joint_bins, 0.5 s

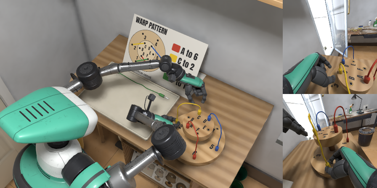R joints 128 19 -128 112 -119 97 23, 567 -137 64, 76 -2 -65, -5 -100 -3, 2, tips 17 35 124, 16 58 125, 7 45 63, -10 43 56, -22 42 51. L joints 107 0 -81 47 109 -50 6, 647 -184 190, -18 -44 -88, -74 65 -17, 14, tips 15 -26 125, 15 -68 126, 6 -43 74, -10 -40 66, -21 -39 59. Torso joints 159. Base. Camera -52 -639 1356, 38 45 -80, 72 -69 -5

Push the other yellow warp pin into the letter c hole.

126 127 127 126 127 127 129 0 128 129 127 128 127 127 128 128 128 128 128 128 128 128 128 128 128 128 127 128 128 127 36 128 128 128 128 128 128 128 128 128 128 128 128 128 128 128 128 128 128 128
